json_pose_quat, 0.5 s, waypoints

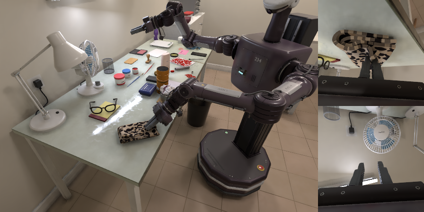R 616 -448 355, 87 -35 -34, 37 93 0, 30. L 694 15 42, 73 -7 -68, 6 100 -3, 4. Camera 878 604 631, -30 -74 -60, -93 37 1
{"right": {"position": [0.616, -0.448, 0.355], "rotation": [0.564, 0.156, 0.803, -0.108], "gripper": 0.030}, "left": {"position": [0.694, 0.015, 0.042], "rotation": [0.401, 0.020, 0.915, -0.027], "gripper": 0.004}}

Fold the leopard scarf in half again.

{"right": {"position": [0.616, -0.447, 0.355]}, "left": {"position": [0.694, 0.022, 0.035], "rotation": [0.398, 0.031, 0.917, -0.001], "gripper": 0.023}}
